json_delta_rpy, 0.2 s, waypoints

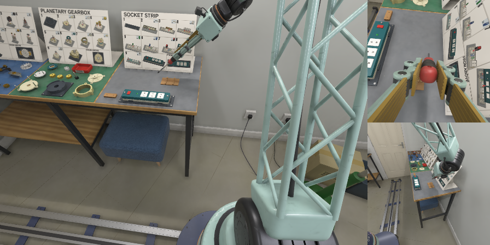R 836 -51 155, 33 62 -72, 88 -48 -1, 31. Base. Camera 53 186 590, 61 -20 -77, -32 -95 0

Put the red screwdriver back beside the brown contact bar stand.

{"arm": {"position": {"x": 9.4, "y": -34.8, "z": -40.0}, "rotation": {"roll": 1.0, "pitch": -0.8, "yaw": -0.1}, "grip": 0.12}, "base": {"forward": 0.1, "left": 0.5, "turn_left": 0.0}}
